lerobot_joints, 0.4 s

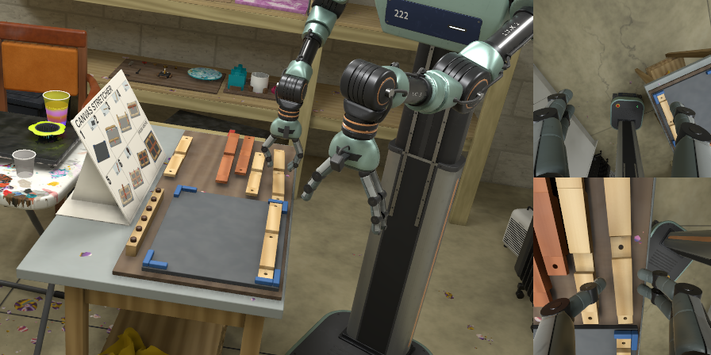R joints -57 31 111 21 -51 -109, 82 -360 75, 1 0 -100, -54 84 0, 42, tips 0 -30 146, 12 29 146, -12 28 146. L joints 51 -16 52 -10 -103 100, 638 91 340, 0 0 -100, 0 -100 0, 126, tips 0 75 145, 12 -74 147, -12 -74 147. Torso joints 932. Base. Camera 1587 484 891, -77 -45 -45, -56 82 13
{"right_j1.pos": -57.4, "right_j2.pos": 31.0, "right_j3.pos": 110.9, "right_j4.pos": 20.6, "right_j5.pos": -51.1, "right_j6.pos": -108.7, "right_grip.pos": 33, "right_thumb_x.pos": 0.0, "right_thumb_y.pos": -30.4, "right_thumb_z.pos": 145.6, "right_index_x.pos": 11.5, "right_index_y.pos": 28.6, "right_index_z.pos": 146.4, "right_middle_x.pos": -11.5, "right_middle_y.pos": 28.3, "right_middle_z.pos": 146.0, "left_j1.pos": 51.0, "left_j2.pos": -15.5, "left_j3.pos": 51.6, "left_j4.pos": -10.0, "left_j5.pos": -103.5, "left_j6.pos": 99.9, "left_grip.pos": 100, "left_thumb_x.pos": 0.0, "left_thumb_y.pos": 75.1, "left_thumb_z.pos": 145.4, "left_index_x.pos": 11.5, "left_index_y.pos": -74.1, "left_index_z.pos": 146.5, "left_middle_x.pos": -11.5, "left_middle_y.pos": -74.1, "left_middle_z.pos": 146.5, "t1.pos": 932.2, "forward.pos": 0.0, "left.pos": 0.0, "turn_left.pos": 0.0}

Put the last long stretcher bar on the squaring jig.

{"right_j1.pos": -56.9, "right_j2.pos": 29.6, "right_j3.pos": 107.5, "right_j4.pos": 20.6, "right_j5.pos": -48.7, "right_j6.pos": -110.9, "right_grip.pos": 33, "right_thumb_x.pos": 0.0, "right_thumb_y.pos": -30.3, "right_thumb_z.pos": 145.7, "right_index_x.pos": 11.5, "right_index_y.pos": 28.8, "right_index_z.pos": 146.3, "right_middle_x.pos": -11.5, "right_middle_y.pos": 28.6, "right_middle_z.pos": 146.1, "left_j1.pos": 50.9, "left_j2.pos": -15.6, "left_j3.pos": 51.6, "left_j4.pos": -10.0, "left_j5.pos": -103.5, "left_j6.pos": 99.9, "left_grip.pos": 100, "left_thumb_x.pos": 0.0, "left_thumb_y.pos": 75.2, "left_thumb_z.pos": 145.4, "left_index_x.pos": 11.5, "left_index_y.pos": -74.1, "left_index_z.pos": 146.5, "left_middle_x.pos": -11.5, "left_middle_y.pos": -74.1, "left_middle_z.pos": 146.5, "t1.pos": 932.2, "forward.pos": 0.0, "left.pos": 0.0, "turn_left.pos": 0.0}
